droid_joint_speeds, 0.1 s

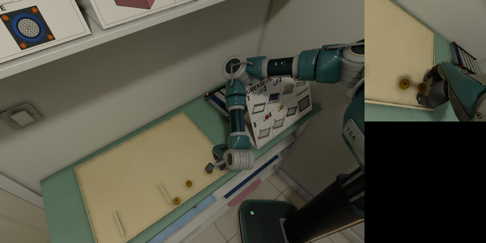R joints 66 33 -114 111 -138 101 -19, 393 -141 879, 0 0 -100, 35 -94 0, 24, tips 15 20 125, 15 74 125, 6 44 74, -10 40 66, -21 39 60. Torso joints 844. Base. Camera 479 274 1649, 8 -65 -76, -100 -5 -7

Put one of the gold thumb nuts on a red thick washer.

[-0.03, -0.03, -0.02, -0.05, -0.02, -0.03, 0.01, 0.74, 0.000, 0.000, 0.000, 0.000, 0.000, 0.000, 0.000, 0.000, 0.000, 0.000, 0.000, 0.000, 0.000, 0.000, 0.000, 0.000, 0.000, 0.000, 0.00]
